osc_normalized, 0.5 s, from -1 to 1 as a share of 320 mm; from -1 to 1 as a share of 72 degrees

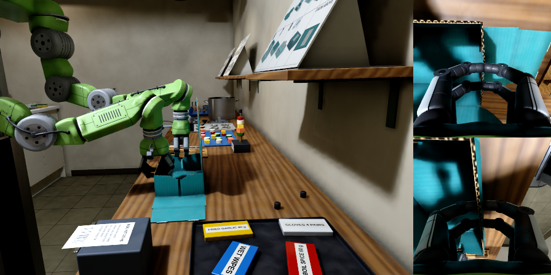R 482 -17 38, 1 22 -98, -100 -2 -2, 0, tips 18 -8 128, 18 7 127, -18 8 127, -18 -8 129. L 554 124 62, -2 0 -100, -4 100 0, 0, tips 18 8 130, 18 -3 129, -18 -6 127, -18 5 127. Base. Camera 650 -911 361, 0 98 -21, 100 -1 -3

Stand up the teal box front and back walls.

[-0.001, 0.000, 0.001, 0.000, 0.000, 0.000, 1.00, 0.000, 0.000, 0.000, 0.000, 0.000, 0.000, 0.000, 0.000, 0.000, 0.000, 0.000, 0.000, -0.003, -0.002, -0.007, -0.001, 0.000, 0.004, 1.00, 0.000, -0.028, -0.021, 0.000, 0.043, -0.036, 0.000, 0.042, -0.037, 0.000, -0.040, -0.032, 0.000, 0.000, 0.000]
